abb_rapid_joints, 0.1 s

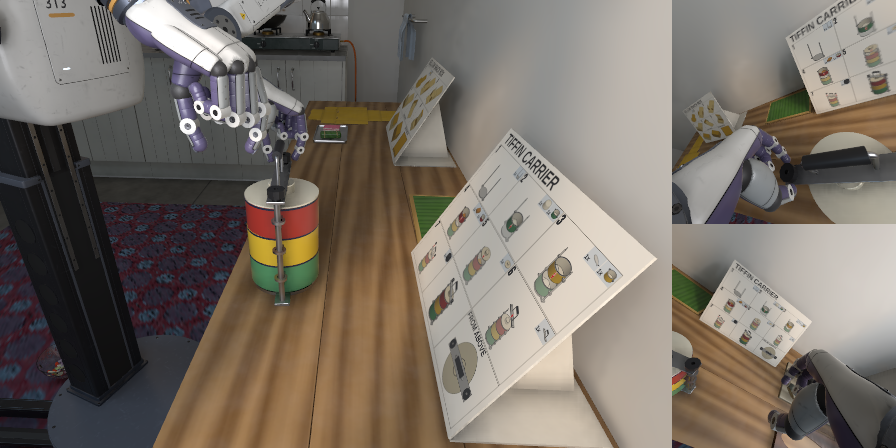R joints 96 57 -83 107 -104 70 -144, 579 -221 333, 0 0 -100, 96 30 0, 25, tips 15 19 124, 15 75 125, 6 44 74, -10 40 66, -21 39 60. L joints 104 17 -110 113 75 -100 144, 476 70 213, 0 0 -100, -65 -76 0, 16, tips 11 -24 125, 19 -66 126, 7 -45 70, -10 -42 61, -21 -41 56. Torso joints 739. Base. Camera 867 -586 473, -35 81 -47, 91 41 1
T_ROB_R: MoveAbsJ [96.4,56.7,-82.9,107.0,-103.9,70.2,-144.3], vmax, fine, tool0;
T_ROB_R: g_MoveTo 25.2;
T_ROB_R: Set_thumb [14.6,18.8,124.2];
T_ROB_R: Set_index [15.3,74.5,124.9];
T_ROB_R: Set_middle [6.1,43.5,74.1];
T_ROB_R: Set_ring [-9.9,40.2,65.9];
T_ROB_R: Set_little [-21.4,39.0,59.6];
T_ROB_L: MoveAbsJ [104.2,16.6,-110.2,113.1,74.9,-100.0,144.4], vmax, fine, tool0;
T_ROB_L: g_MoveTo 16.5;
T_ROB_L: Set_thumb [10.9,-23.9,124.8];
T_ROB_L: Set_index [19.4,-66.4,125.7];
T_ROB_L: Set_middle [7.1,-44.5,70.0];
T_ROB_L: Set_ring [-10.1,-41.7,61.4];
T_ROB_L: Set_little [-21.4,-40.7,55.5];
Set_torso [739.5];
Set_base [0.0,0.0,0.0];

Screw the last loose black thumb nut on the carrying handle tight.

T_ROB_R: g_MoveTo 25.0;
T_ROB_R: Set_thumb [14.4,18.9,124.2];
T_ROB_R: Set_index [16.1,75.0,124.9];
T_ROB_R: Set_middle [6.5,43.7,74.1];
T_ROB_R: Set_ring [-9.9,40.4,65.4];
T_ROB_R: Set_little [-20.7,38.8,59.7];
T_ROB_L: g_MoveTo 9.7;
T_ROB_L: Set_thumb [15.6,-29.7,123.3];
T_ROB_L: Set_index [15.6,-59.6,124.1];
T_ROB_L: Set_middle [7.0,-44.5,69.3];
T_ROB_L: Set_ring [-10.2,-41.7,61.0];
T_ROB_L: Set_little [-21.0,-40.7,55.7];
